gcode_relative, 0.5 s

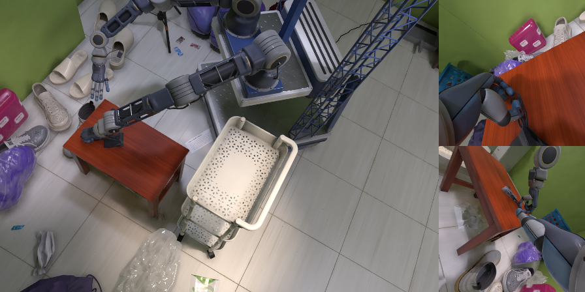R 827 -96 375, 4 13 -99, 31 94 13, 24, tips 47 87 62, 22 120 82, 4 127 88, -14 121 82. L 911 142 350, 0 -1 -100, -98 22 0, 7, tips 14 -26 91, 15 -54 92, 6 -37 62, -8 -34 55. Camera 794 878 1842, -25 -35 -90, -95 28 16

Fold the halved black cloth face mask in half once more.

T2 G91 G1 X3.3 Y-0.7 Z-3.1 A0.0 B0.0 C0.0 S6.9
